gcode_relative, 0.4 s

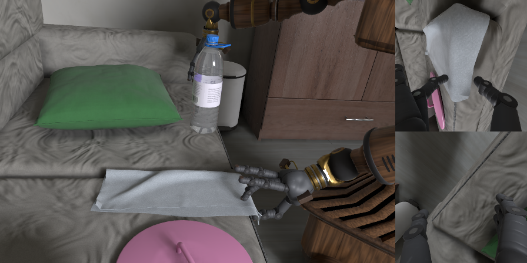R 671 17 100, 0 0 -100, 0 100 0, 126, tips 0 -75 145, 23 74 147, 0 74 147, -23 74 147. L 191 451 -11, 61 59 -53, -38 -37 -85, 50, tips 0 34 145, 23 -102 129, 0 -33 146, -23 -103 129. Camera -64 1067 514, 52 -72 -46, -78 -61 9

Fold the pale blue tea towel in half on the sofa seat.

T2 G91 G1 X-6.5 Y10.3 Z-0.7 A0.0 B0.0 C0.0 S49.4
